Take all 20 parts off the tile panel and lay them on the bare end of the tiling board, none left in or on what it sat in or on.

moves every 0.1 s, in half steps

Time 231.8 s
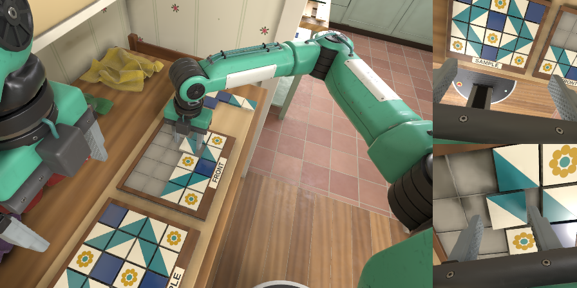C551 R492638359496600502596504471055e579583393 L463573285500600500525500597110e471558201

R508496497506512520500
hold
R500498497
hold
R501500499
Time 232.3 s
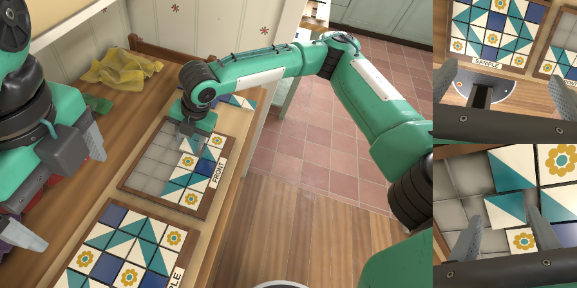C551 R493638359490599504594510467055e584583394 L462573285500600500525500597110e471558201

R503510500
R501522501
R501516501500498500500
R501504499
R503498497500500500500
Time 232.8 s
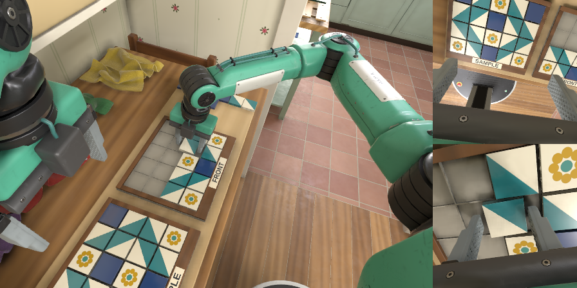C551 R493641360490599503594510468055e584584394 L462573285500600500525500597110e471558201

hold
hold
R501498499500500500487
hold
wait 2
R500494497
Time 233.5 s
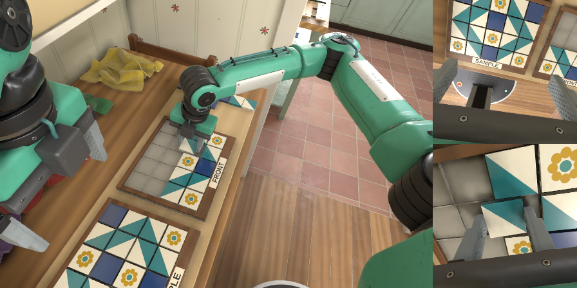C551 R493641360491600503594510468045e584584394 L462573285500600500525500597110e471558201

R500484497500500500496
R501474499
R504472507
R507476518
R513482538500500497500
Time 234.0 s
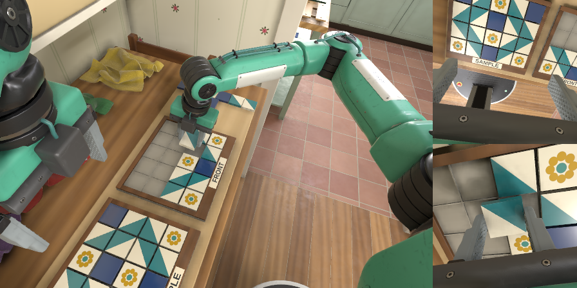C551 R493636362491600503594510468045e586583394 L462573285500600500525500597110e471558201

R518488556499500496500
R521494573497500494500
R525496583498500493500
R527496587500500494500
R524498585500500494500e520494503
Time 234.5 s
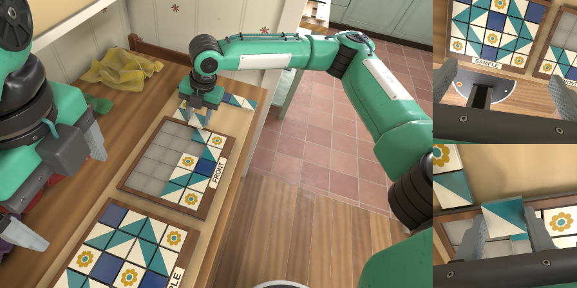C551 R499635382496600501595504468045e594582395 L462573285500600500525500597110e471558201

R524504576500500494500e511496500
R519510566500502494500e510498501
R516518546
R509524528500500497500
R506526511
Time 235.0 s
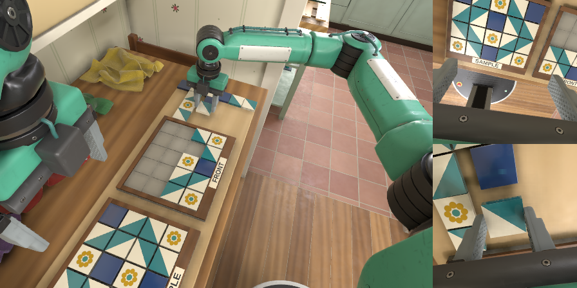C551 R503639398500600500595500467045e597582395 L463573285500600500525500597110e471558201

R503524503
R503518503
R503512503
R503506500
R501500499
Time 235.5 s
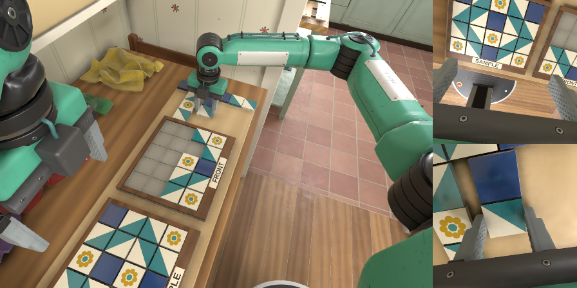C551 R503644399500600500595500468045e597583395 L462573285500600500525500597110e471558201

hold
hold
R501498499500500500515
R501498499501500501512
hold
R503496497500500500500
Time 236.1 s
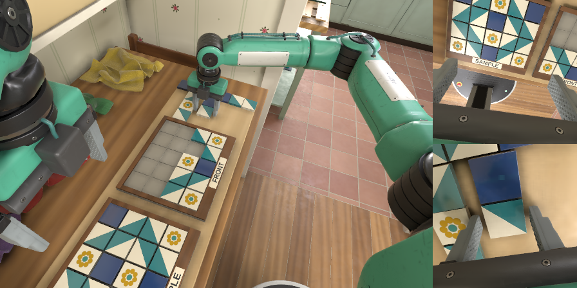C551 R503644399500600500595500468057e597583395 L462573285500600500525500597110e471558201

R503488497
R500474497
R498462493500500500481
R496456482500498500500
R491462463500498497500
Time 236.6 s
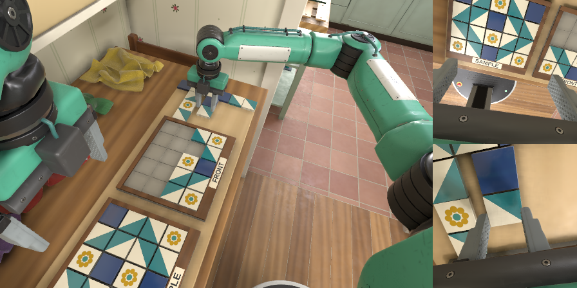C551 R503638398500600500595500468038e597582395 L463573285500600500525500597110e471558201

R485474441499496496500
R481486420499496496500
R478494406498494493500
R476498398498494493500e442498497
R475498397498494493500e441496495
